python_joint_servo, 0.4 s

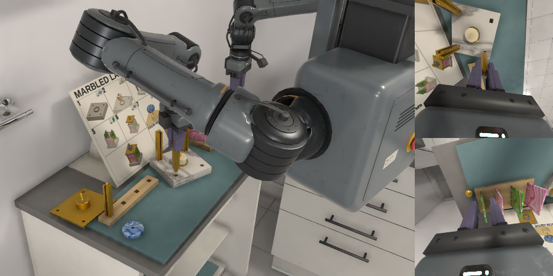R joints 108 38 -118 85 -75 15 120, 555 -290 160, 0 0 -100, -27 96 0, 28. L joints 110 22 -116 109 -61 8 -102, 454 71 150, 7 -8 -99, -99 13 -8, 15. Torso joints 605. Camera -307 769 824, 58 -62 -53, -71 -70 6
right.servo_j([1.878, 0.671, -2.058, 1.488, -1.300, 0.263, 2.093])
right.gripper.move(0.028)
left.servo_j([1.926, 0.388, -2.032, 1.910, -1.073, 0.141, -1.776])
left.gripper.move(0.015)
torso.move(0.605)

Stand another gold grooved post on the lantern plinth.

left.servo_j([1.911, 0.382, -2.037, 1.906, -1.065, 0.126, -1.778])
left.gripper.move(0.000)
